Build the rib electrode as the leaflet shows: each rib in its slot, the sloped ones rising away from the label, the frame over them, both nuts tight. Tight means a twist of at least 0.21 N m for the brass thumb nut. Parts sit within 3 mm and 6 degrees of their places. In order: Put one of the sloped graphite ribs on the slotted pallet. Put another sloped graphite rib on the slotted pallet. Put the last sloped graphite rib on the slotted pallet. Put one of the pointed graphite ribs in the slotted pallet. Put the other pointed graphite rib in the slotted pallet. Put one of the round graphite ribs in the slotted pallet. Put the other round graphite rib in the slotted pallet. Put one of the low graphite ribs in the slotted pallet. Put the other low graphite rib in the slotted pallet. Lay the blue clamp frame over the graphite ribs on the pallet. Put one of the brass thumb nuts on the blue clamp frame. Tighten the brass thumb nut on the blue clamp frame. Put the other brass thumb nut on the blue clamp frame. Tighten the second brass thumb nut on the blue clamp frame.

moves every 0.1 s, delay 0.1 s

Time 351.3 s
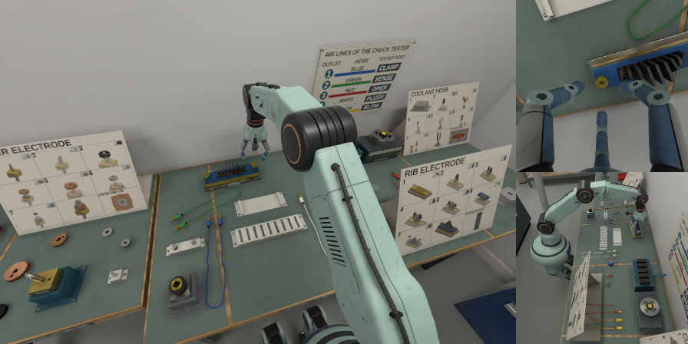C546 R494627401495600507412492547066t500458647i535520647m465520647e525540315

R511475470515500505500
R512483466515500506500
R513488463514500506500
R513491463514500505500
R512492465513500504500
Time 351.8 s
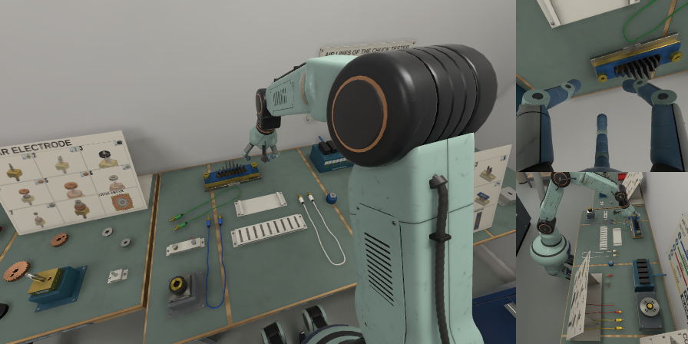C545 R499616387485593533414471542070t500457647i537521647m463521647e532519293

R509494472510500503500
R506497482506500502500
R503499492503500501500
R501500498
hold
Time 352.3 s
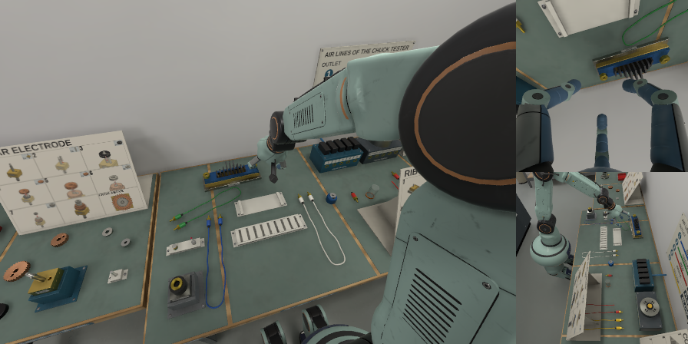C545 R503613375480585548416460537070t500457647i537521647m463521647e538511277

hold
hold
hold
hold
hold
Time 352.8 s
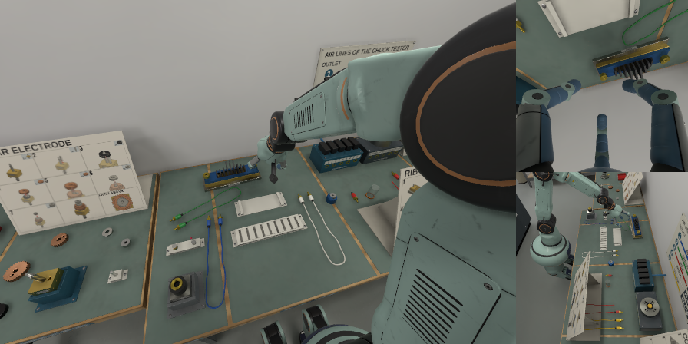C545 R503613375480586548416460537070t500457647i537521647m463521647e538511277

hold
hold
hold
hold
hold
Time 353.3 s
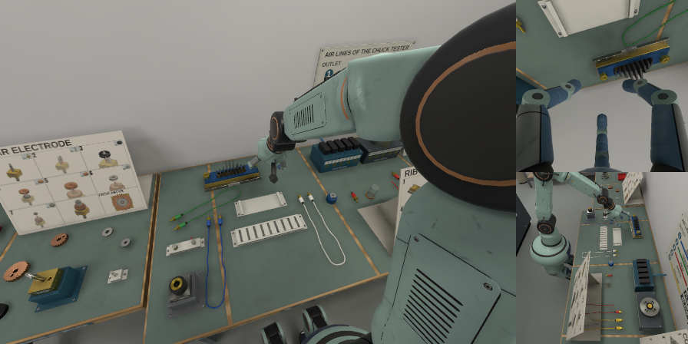C545 R503613375480586548416460537070t500457647i537521647m463521647e538511277

done
